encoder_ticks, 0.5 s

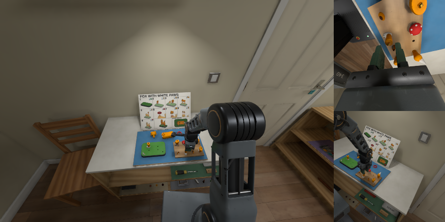R joints -9 25 123 1 32 -81, 428 59 103, 0 1 -100, 100 -2 0, 29. Torso joints 505. Base. Camera 24 171 761, 75 4 -66, 6 -100 0
1947,2332,3450,2057,2412,1129,29,505,0,0,2048

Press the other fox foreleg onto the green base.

1946,2350,3449,2053,2395,1134,29,505,0,0,2048
